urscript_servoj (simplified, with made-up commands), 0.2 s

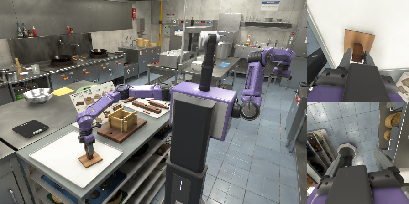R joints 153 -7 -29 77 49 -100 5, 528 -363 378, 0 0 -100, 0 -100 0, 94. L joints 97 109 -88 77 120 -97 8, -384 506 74, 0 0 -100, 27 96 0, 40. Torso joints 757. Base. Camera -963 -268 805, 78 46 -42, 52 -86 2
right: servoj([2.6773, -0.1254, -0.5038, 1.3353, 0.8583, -1.7419, 0.0810])
right: rq_move(0)
left: servoj([1.6977, 1.9041, -1.5378, 1.3420, 2.0940, -1.6919, 0.1366])
left: rq_move(147)
set_torso([0.757])
set_base([0.000, 0.000, 0.0000])

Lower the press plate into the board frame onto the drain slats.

left: servoj([1.6884, 1.9020, -1.5366, 1.3445, 2.0976, -1.7025, 0.1412])
set_base([0.000, 0.000, 0.0001])
